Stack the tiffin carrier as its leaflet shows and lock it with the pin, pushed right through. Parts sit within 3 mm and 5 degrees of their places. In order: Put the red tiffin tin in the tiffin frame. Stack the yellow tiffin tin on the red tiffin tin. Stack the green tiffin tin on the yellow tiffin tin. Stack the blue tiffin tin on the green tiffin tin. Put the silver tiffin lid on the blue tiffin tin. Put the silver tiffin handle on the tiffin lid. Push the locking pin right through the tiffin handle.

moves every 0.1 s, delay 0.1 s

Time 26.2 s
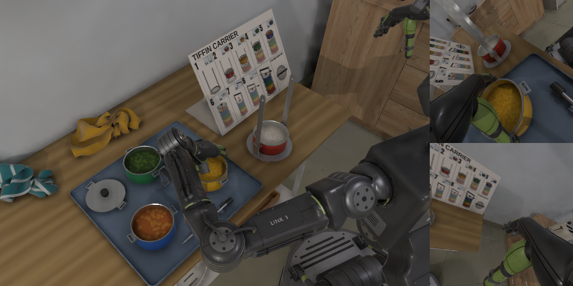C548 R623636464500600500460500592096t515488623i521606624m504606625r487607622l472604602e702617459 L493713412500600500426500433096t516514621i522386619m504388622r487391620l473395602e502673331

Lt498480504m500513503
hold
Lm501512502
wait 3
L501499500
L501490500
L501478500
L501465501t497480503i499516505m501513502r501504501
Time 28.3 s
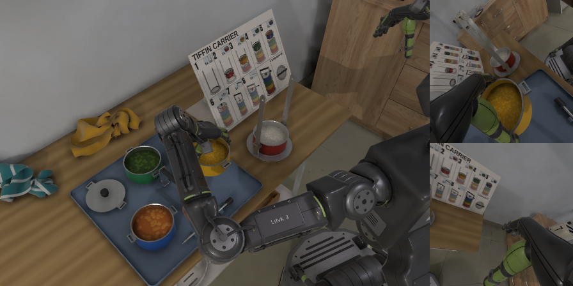C548 R622636464500600500460500592096t515488623i521606624m504606625r487607622l472604602e702617459 L496691410500600500431500428096t515513622i522385619m504387622r488390620l472396603e501671332

L529463484500483500500t495484502r502507502e505514488
L529460484500481500500e504508491
L526462486500481500500e502501495
L524462490500481499500
L522462493499481499500
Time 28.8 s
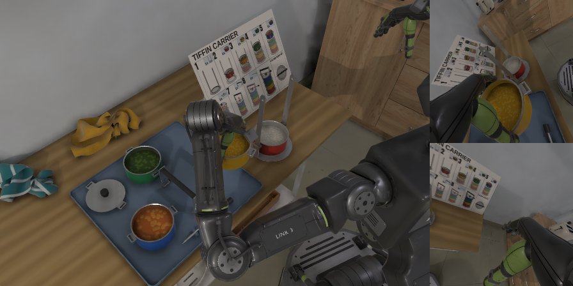C548 R623636464500600500460500592096t515488623i521606624m504606625r487607622l472604602e702617459 L510671402499600501460500408096t515513622i522385619m504387622r488390620l472396603e503674328

L518463497499481499500
L514464502500480499500
L506465512500481500500
L498467521499481500500t496484502i497515505m500516503r501508502
L494472530499481500500
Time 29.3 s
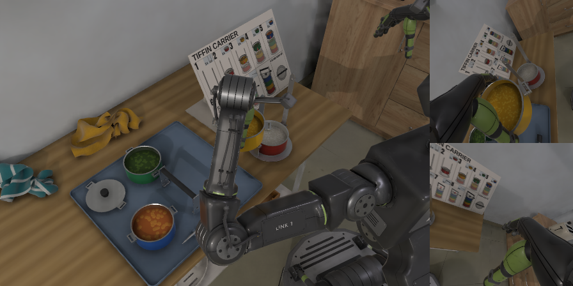C548 R623636464500600500460500592096t515488623i521606624m504606625r487607622l472604602e702617459 L515652406500600500495500400096t515513622i522386619m504387622r488390620l472396603e501660335

L495477536500481500500
L503482538500481500500
L513487537500481500500
L524492536500481501500e505469525
L533495535500481501500
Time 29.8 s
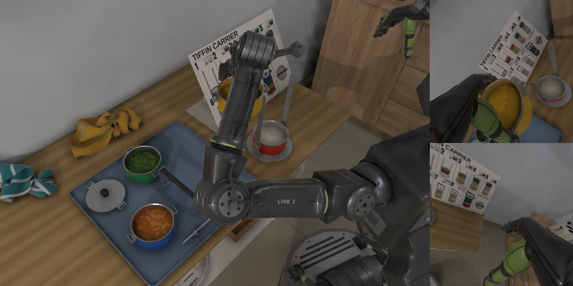C548 R623636464500600500460500592096t515488623i521606624m504606625r487607622l472604602e702617459 L519644425500600499531499405096t515513622i521386619m503387623r487391620l472396603e503641347

L539498534501481500500t496485502r503508502
L542498532501481500500
L542499532500481500500e522462536
L540499531500482500500e525465539
L532499525501486500500
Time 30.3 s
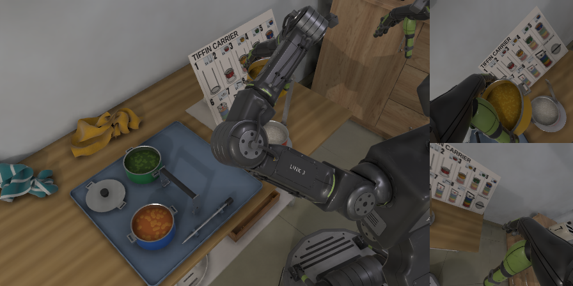C548 R623636464500600500460500592096t515488623i521606624m504606625r487607622l472604602e702617459 L540645444500600499562499422096t515513622i521386619m504387623r488391620l472396603e513621365

L522498516501491500500t495486502
L511498507501495499500
hold
L499498499500500500500
hold
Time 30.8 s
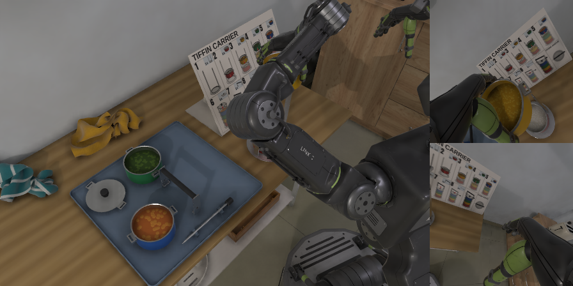C548 R623636464500600500460500592096t515488623i521606624m504606625r487607622l472604602e702617459 L546645448501600500569499428096t514514621i521386619m504388623r488391620l472396603e518616371

L500499500
L499505500
L497513500
L498519500
L499521500
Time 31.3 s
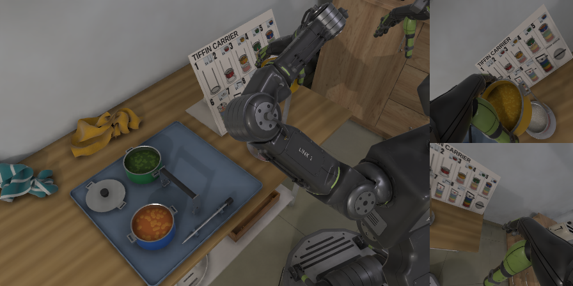C548 R623636464500600500460500592096t515488623i521606624m504606625r487607622l472604602e702617459 L545650448501600499569499427096t514514621i521386619m504388623r488391620l472396603e516617371

L500518499e493508501
L501514499
L502508500
L502504500t497485502r502508503
L500502499
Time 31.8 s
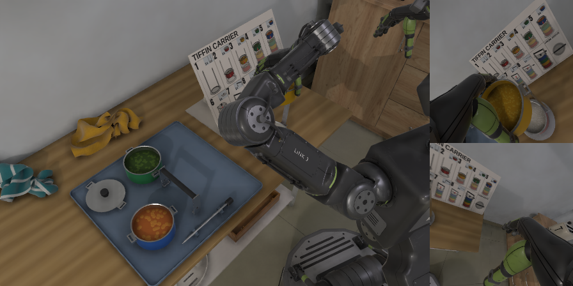C548 R623636464500600500460500592096t515488623i521606624m504606625r487607622l472604602e702617459 L545658449501600500569499428096t514514621i521386619m504388623r488391620l472396603e514620371

L499501498
L500502499m501516502r502511503
L501502500
L501501500
hold
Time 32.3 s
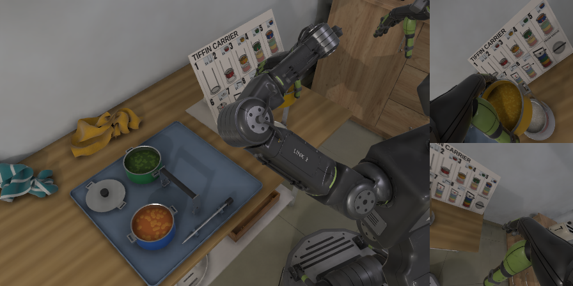C548 R623636464500600500460500592096t515488623i521606624m504606625r487607622l472604602e702617459 L545660448501600499569499427096t515514621i521386619m504388623r488392621l472396603e513621371

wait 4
L500498499
hold
hold
hold
L501510499
L501523499501501501500t494485502i499514505r502511503
L501533499e492512504
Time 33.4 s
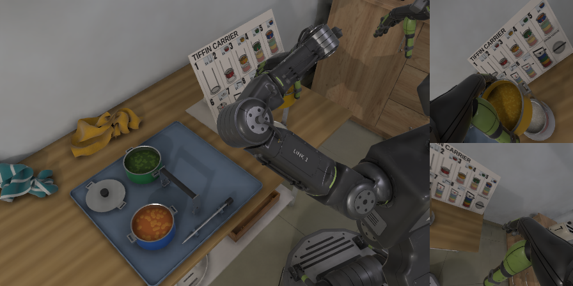C548 R623636464500600500460500592096t515488623i521606624m504606625r487607622l472604602e702617459 L545663448500600500569499427096t516514622i521386619m504388623r488392621l472396603e512622371

L501539499e491514507
L500541500e492513507
L500541500e493513508
L501540499
L501538499501501500500
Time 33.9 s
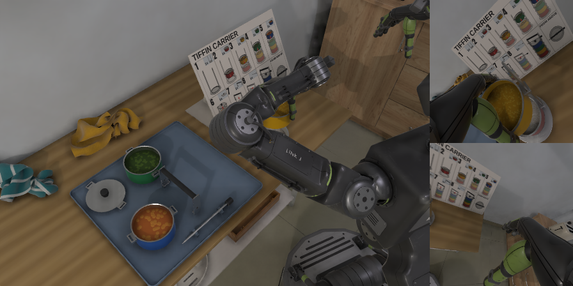C548 R623636464500600500460500592096t515488623i521606624m504606625r487607622l472604602e702617459 L545686448500600500568500427096t516514621i521386619m504388623r488392621l472396603e508629375

L500529499
L500521499
L500514499
L500510499
L501505499
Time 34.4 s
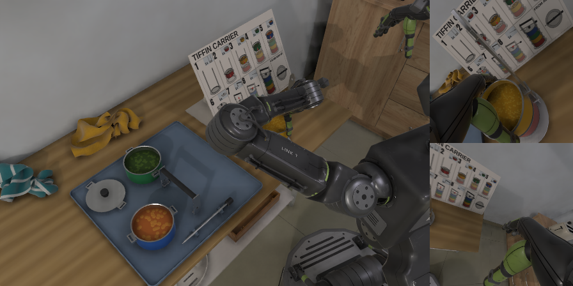C548 R623636464500600500460500592096t515488623i521606624m504606625r487607622l472604602e702617459 L545700448500600501568501426096t516514622i522386619m504388623r488392621l472396603e507633378

hold
Lt494485502m501517503r503512503
hold
L500502499t495489502i499510504m501513502r502509502
Lt498496501i500503502m500504501r501503501l500499500
Lt500501499i500499499m500499499r500499499
Lt500503498i500498498m500497497r500497498l500498498
